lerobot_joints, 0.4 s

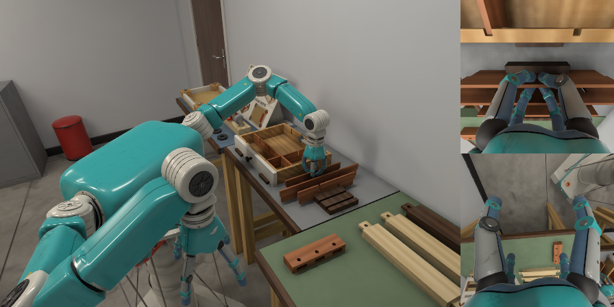R joints 96 64 -50 100 -70 115 155, 428 -247 248, 0 0 -100, 0 100 0, 126, tips 0 -73 123, 72 0 123, 0 72 123, -72 0 123. L joints 112 82 -117 100 -69 69 125, 469 408 54, 0 0 -100, -10 100 0, 10, tips 0 12 124, 13 0 123, 0 -12 124, -12 0 124. Torso joints 329. Base. Camera 679 -535 710, -45 74 -50, 88 47 -10
{"right_j1.pos": 96.0, "right_j2.pos": 64.0, "right_j3.pos": -49.7, "right_j4.pos": 100.5, "right_j5.pos": -69.8, "right_j6.pos": 115.3, "right_j7.pos": 154.6, "right_grip.pos": 100, "right_thumb_x.pos": 0.0, "right_thumb_y.pos": -72.6, "right_thumb_z.pos": 123.2, "right_index_x.pos": 72.4, "right_index_y.pos": 0.0, "right_index_z.pos": 123.3, "right_middle_x.pos": 0.0, "right_middle_y.pos": 72.4, "right_middle_z.pos": 123.3, "right_ring_x.pos": -72.4, "right_ring_y.pos": 0.0, "right_ring_z.pos": 123.3, "left_j1.pos": 111.9, "left_j2.pos": 81.8, "left_j3.pos": -117.1, "left_j4.pos": 99.6, "left_j5.pos": -69.2, "left_j6.pos": 68.7, "left_j7.pos": 125.3, "left_grip.pos": 8, "left_thumb_x.pos": 0.0, "left_thumb_y.pos": 11.5, "left_thumb_z.pos": 123.9, "left_index_x.pos": 12.6, "left_index_y.pos": 0.0, "left_index_z.pos": 123.4, "left_middle_x.pos": 0.0, "left_middle_y.pos": -12.2, "left_middle_z.pos": 123.8, "left_ring_x.pos": -12.3, "left_ring_y.pos": 0.0, "left_ring_z.pos": 123.9, "t1.pos": 329.1, "forward.pos": 0.0, "left.pos": 0.0, "turn_left.pos": 0.0}

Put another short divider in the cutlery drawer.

{"right_j1.pos": 96.0, "right_j2.pos": 64.0, "right_j3.pos": -49.6, "right_j4.pos": 100.5, "right_j5.pos": -69.8, "right_j6.pos": 115.3, "right_j7.pos": 154.6, "right_grip.pos": 100, "right_thumb_x.pos": 0.0, "right_thumb_y.pos": -72.5, "right_thumb_z.pos": 123.2, "right_index_x.pos": 72.3, "right_index_y.pos": 0.0, "right_index_z.pos": 123.3, "right_middle_x.pos": 0.0, "right_middle_y.pos": 72.3, "right_middle_z.pos": 123.3, "right_ring_x.pos": -72.3, "right_ring_y.pos": 0.0, "right_ring_z.pos": 123.3, "left_j1.pos": 113.2, "left_j2.pos": 82.2, "left_j3.pos": -116.4, "left_j4.pos": 99.2, "left_j5.pos": -68.5, "left_j6.pos": 70.7, "left_j7.pos": 125.0, "left_grip.pos": 0, "left_thumb_x.pos": 0.0, "left_thumb_y.pos": -13.9, "left_thumb_z.pos": 105.1, "left_index_x.pos": -20.2, "left_index_y.pos": 0.0, "left_index_z.pos": 95.8, "left_middle_x.pos": 0.0, "left_middle_y.pos": 21.3, "left_middle_z.pos": 95.0, "left_ring_x.pos": 21.8, "left_ring_y.pos": 0.0, "left_ring_z.pos": 94.9, "t1.pos": 329.0, "forward.pos": 0.0, "left.pos": 0.0, "turn_left.pos": 0.0}
